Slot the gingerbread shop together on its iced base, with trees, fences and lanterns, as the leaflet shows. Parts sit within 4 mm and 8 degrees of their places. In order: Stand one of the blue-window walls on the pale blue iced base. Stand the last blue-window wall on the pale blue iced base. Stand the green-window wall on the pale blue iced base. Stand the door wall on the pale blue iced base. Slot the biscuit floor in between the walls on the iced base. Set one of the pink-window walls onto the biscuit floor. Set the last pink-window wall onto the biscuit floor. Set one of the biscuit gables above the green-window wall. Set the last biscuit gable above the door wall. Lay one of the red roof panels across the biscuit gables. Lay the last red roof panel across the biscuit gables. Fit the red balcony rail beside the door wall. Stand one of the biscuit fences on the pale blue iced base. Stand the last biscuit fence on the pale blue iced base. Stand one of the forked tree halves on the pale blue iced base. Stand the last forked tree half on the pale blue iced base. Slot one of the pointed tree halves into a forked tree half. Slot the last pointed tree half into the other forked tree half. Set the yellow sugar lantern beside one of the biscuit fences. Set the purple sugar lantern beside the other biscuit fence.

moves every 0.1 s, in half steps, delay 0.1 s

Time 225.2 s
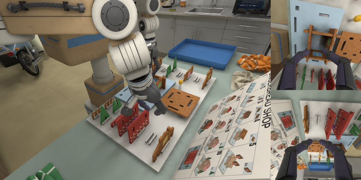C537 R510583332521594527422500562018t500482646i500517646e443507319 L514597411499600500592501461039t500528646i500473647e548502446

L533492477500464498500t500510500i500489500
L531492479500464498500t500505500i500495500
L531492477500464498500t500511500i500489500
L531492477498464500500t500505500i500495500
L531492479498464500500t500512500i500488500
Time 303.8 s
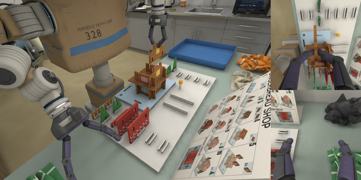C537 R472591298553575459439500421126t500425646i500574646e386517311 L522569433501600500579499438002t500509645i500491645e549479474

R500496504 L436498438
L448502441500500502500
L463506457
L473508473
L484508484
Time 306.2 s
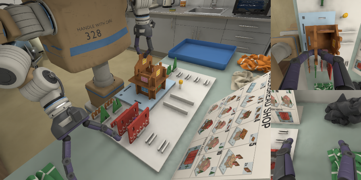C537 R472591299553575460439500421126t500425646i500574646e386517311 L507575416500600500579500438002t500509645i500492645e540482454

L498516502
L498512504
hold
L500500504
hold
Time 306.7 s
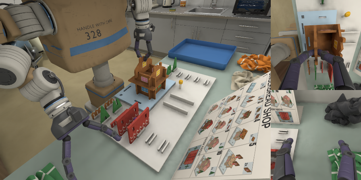C537 R472591299553575460439500421126t500425646i500574646e386517311 L507578416500600500579500438002t500509645i500492645e541484452

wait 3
L500500504
L500504504
L500508504
L500510502
L500512502
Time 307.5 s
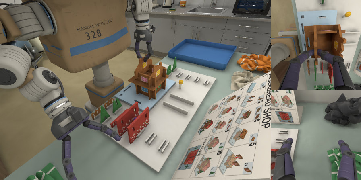C537 R472591299553575460439500421126t500425646i500574646e386517311 L508580416500600500579500438002t500509645i500492645e541485452

L498512504
L498512504
L498510504500500498500
L500510502
L500510504
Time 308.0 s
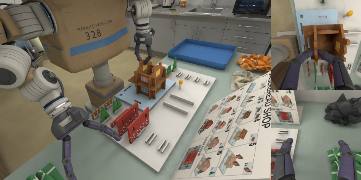C537 R472591299553575460439500421126t500425646i500574646e386517311 L507584416501600500579500438002t500509645i500492645e541488450

L500506504
L498502504
L498502502
hold
hold
hold
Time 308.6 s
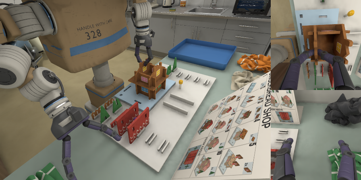C537 R472591299553575460439500421126t500425646i500574646e386517311 L507585416501600500579500438002t500510645i500491645e541489449

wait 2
L500498504
Lt500485492i500523488
Lt500495498i500508497
Lt500501500i500499500
Lt500503500i500497500
Lt500505500i500495500
Lt500506500i500494500
Lt500506501i500494501
Lt500503501
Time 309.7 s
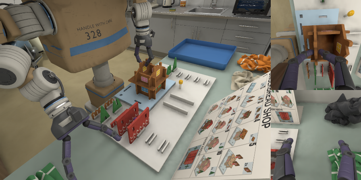C537 R472591299553575460439500421126t500425646i500574646e386517311 L507585416501600500579500438016t500517645i500485645e542489449

hold
hold
L500492502i500499501
L500484502
L500472502t500501500
L500464504t500502500i500499500
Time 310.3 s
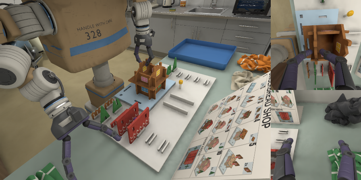C537 R472591299553575460439500421126t500425646i500574646e386517311 L507584416501600500579499438020t500518646i500482647e541488450

L508460504500500502500
L518462499498500504500t500505500i500494500
L540468497494498506500t500505500i500495500
L562474492490500506500t500505500i500495500
L580480490486500508500t500507500i500492500
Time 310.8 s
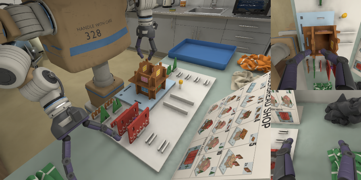C537 R472591299553575460439500421126t500425646i500574646e386517311 L513574415498600497579500439030t500524646i500477647e546484460

L588484488484500510500t500505500i500494500e538512563
L592488481484500512500t500512500i500488500
L591492473484500510500t500505500i500495500
L587500468484498510500t500514500i500485500
L585504462484498510500t500504500i500495500
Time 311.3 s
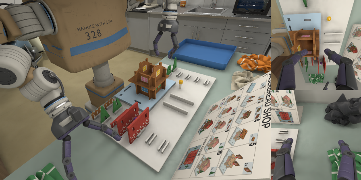C537 R472591299553575460439500421126t500425646i500574646e386517311 L535572409487598485579501438051t500534646i500467647e555489472

L581506460484500510500t500515500i500485500
L571506464486500508500t500504500i500495500
L553504473488500506500t500515500i500484500
L534502483490498502500t500513500i500486500
L516500492i500488499
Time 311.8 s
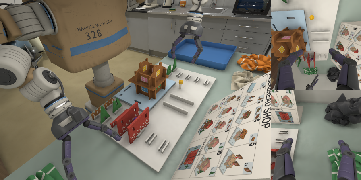C537 R472591299553575460439500421126t500425646i500574646e385517311 L553573399479594474579501438083t500550647i500451647e557495471

hold
L500498502500500500500
hold
hold
L498498504
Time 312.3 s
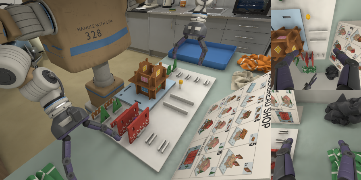C537 R472591299553575460439500421126t500425646i500574646e385517311 L555574398479594473579500439101t500559646i500442646e557495471

B498505500
B494516500
B489529500
B484540500
B481548500
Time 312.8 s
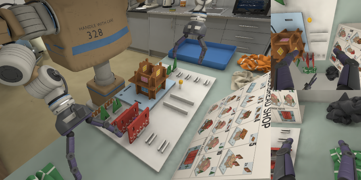C537 R475591307553575460439501421126t500425646i500574646e389517322 L557574406479594473579500439101t500559646i500442646e561495483

B479554500
B478557499
B478558499
B478556500
L500498504 B481548500
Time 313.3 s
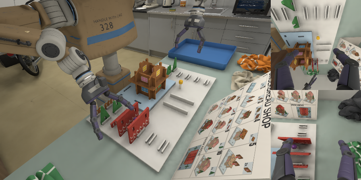C537 R483591336553575459439500421126t500425646i500574646e397517351 L566574435479594473579500439101t500559646i500442646e569495511

B484540500
B488530500
B493518500
hold
hold
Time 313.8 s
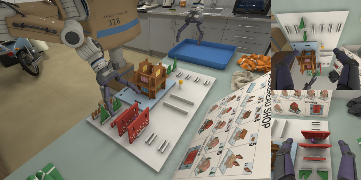C537 R489590353553575459439500421126t500425646i500574646e401517365 L571574452479594472579500439101t500559646i500442646e573495524

hold
hold
hold
hold
hold
